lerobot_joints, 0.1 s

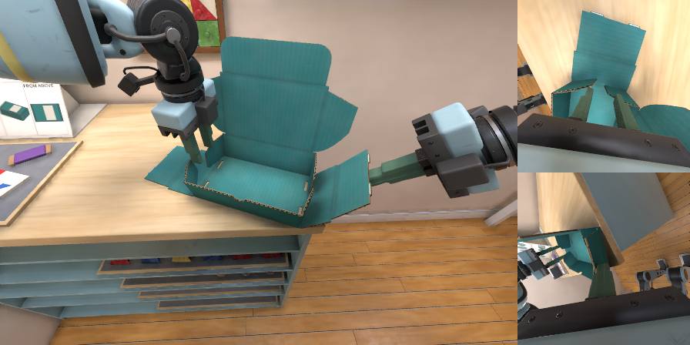R joints 91 67 -34 131 103 -72 82, 440 -196 947, 27 65 -71, -26 -66 -71, 0. L joints 154 22 -112 90 -65 78 -51, 556 93 921, 7 -3 -100, 93 -37 8, 38. Torso joints 280. Base. Head -3 46. Camera 232 -4 1182, 70 -4 -72, -5 -100 0
{"right_j1.pos": 91.2, "right_j2.pos": 67.2, "right_j3.pos": -34.1, "right_j4.pos": 131.3, "right_j5.pos": 102.7, "right_j6.pos": -71.8, "right_j7.pos": 81.9, "right_grip.pos": 0, "left_j1.pos": 154.5, "left_j2.pos": 22.1, "left_j3.pos": -112.1, "left_j4.pos": 90.2, "left_j5.pos": -65.4, "left_j6.pos": 77.7, "left_j7.pos": -50.9, "left_grip.pos": 35, "t1.pos": 279.8, "forward.pos": 0.0, "left.pos": 0.0, "turn_left.pos": 0.0, "pan.pos": -2.9, "tilt.pos": 45.8}

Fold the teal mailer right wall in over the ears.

{"right_j1.pos": 90.9, "right_j2.pos": 67.5, "right_j3.pos": -34.1, "right_j4.pos": 131.5, "right_j5.pos": 102.7, "right_j6.pos": -71.5, "right_j7.pos": 81.9, "right_grip.pos": 13, "left_j1.pos": 154.4, "left_j2.pos": 22.1, "left_j3.pos": -112.1, "left_j4.pos": 90.0, "left_j5.pos": -65.4, "left_j6.pos": 77.7, "left_j7.pos": -50.9, "left_grip.pos": 35, "t1.pos": 279.7, "forward.pos": 0.0, "left.pos": 0.1, "turn_left.pos": 0.0, "pan.pos": -2.9, "tilt.pos": 45.8}
